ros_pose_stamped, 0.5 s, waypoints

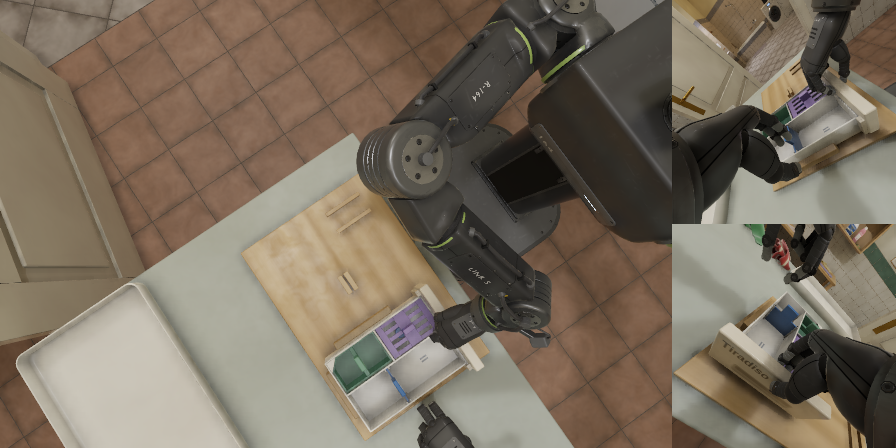R 406 117 81, -1 -1 -100, 100 -1 -1, 13, tips 12 24 104, 20 50 105, 5 50 104, -9 36 47, -18 35 43. L 518 218 139, 1 0 -100, -13 99 -1, 31, tips 13 -17 104, 20 -61 106, 5 -61 105, -8 -34 55, -18 -33 50. Base. Camera 517 -92 963, -6 -7 -100, -82 57 0
right_pose: {position: {x: 0.4058, y: 0.1166, z: 0.0813}, orientation: {x: -0.709, y: -0.705, z: 0.006, w: 0.001}}
right_gripper: {position: 0.0130}
right_thumb: {thumb_x: 0.0124, thumb_y: 0.0245, thumb_z: 0.1041}
right_index: {index_x: 0.0196, index_y: 0.0501, index_z: 0.1049}
right_middle: {middle_x: 0.0051, middle_y: 0.0500, middle_z: 0.1039}
right_ring: {ring_x: -0.0090, ring_y: 0.0358, ring_z: 0.0471}
right_little: {little_x: -0.0185, little_y: 0.0351, little_z: 0.0430}
left_pose: {position: {x: 0.5176, y: 0.2180, z: 0.1387}, orientation: {x: -0.066, y: 0.998, z: -0.003, w: 0.003}}
left_gripper: {position: 0.0310}
left_thumb: {thumb_x: 0.0125, thumb_y: -0.0172, thumb_z: 0.1044}
left_index: {index_x: 0.0202, index_y: -0.0608, index_z: 0.1056}
left_middle: {middle_x: 0.0053, middle_y: -0.0610, middle_z: 0.1050}
left_ring: {ring_x: -0.0083, ring_y: -0.0339, ring_z: 0.0554}
left_little: {little_x: -0.0178, little_y: -0.0327, little_z: 0.0503}
base: {forward: 0.0000, left: 0.0000, turn_left: 0.000}

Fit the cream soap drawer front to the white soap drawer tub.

right_pose: {position: {x: 0.4063, y: 0.1168, z: 0.0785}, orientation: {x: -0.709, y: -0.705, z: 0.008, w: 0.001}}
right_gripper: {position: 0.0197}
right_thumb: {thumb_x: 0.0121, thumb_y: 0.0205, thumb_z: 0.1044}
right_index: {index_x: 0.0197, index_y: 0.0538, index_z: 0.1050}
right_middle: {middle_x: 0.0051, middle_y: 0.0536, middle_z: 0.1044}
right_ring: {ring_x: -0.0087, ring_y: 0.0356, ring_z: 0.0469}
right_little: {little_x: -0.0181, little_y: 0.0351, little_z: 0.0429}
left_pose: {position: {x: 0.5185, y: 0.2184, z: 0.1382}, orientation: {x: -0.066, y: 0.998, z: -0.002, w: 0.002}}
left_gripper: {position: 0.0311}
left_index: {index_x: 0.0204, index_y: -0.0602, index_z: 0.1057}
left_middle: {middle_x: 0.0053, middle_y: -0.0611, middle_z: 0.1050}
left_ring: {ring_x: -0.0083, ring_y: -0.0340, ring_z: 0.0551}
left_little: {little_x: -0.0173, little_y: -0.0329, little_z: 0.0500}
base: {forward: 0.0000, left: 0.0001, turn_left: 0.000}
